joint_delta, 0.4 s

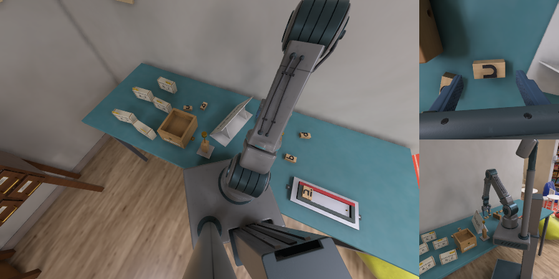R joints 33 37 -8 118 11 26 -18, 398 -283 65, -1 0 -100, 53 85 0, 76. Torso joints 616. Base. Head -12 63. Camera -13 137 747, 44 -9 -89, -21 -98 0

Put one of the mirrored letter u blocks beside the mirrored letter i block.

R504509505498506490500500 B500500500 E500499
